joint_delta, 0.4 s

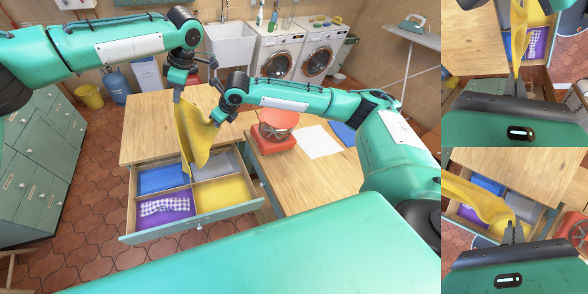R joints 74 45 -78 112 66 -77 32, 602 -151 1127, 33 19 -93, 56 -83 3, 3. L joints 103 6 -96 78 93 -101 -38, 627 -16 1257, 10 27 -96, -95 31 -1, 3. Torso joints 814. Base. Camera 130 -23 1598, 59 -17 -78, -28 -96 0

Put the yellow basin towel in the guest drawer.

R524521502486607451337497 L476530526550524522579497 B500500500
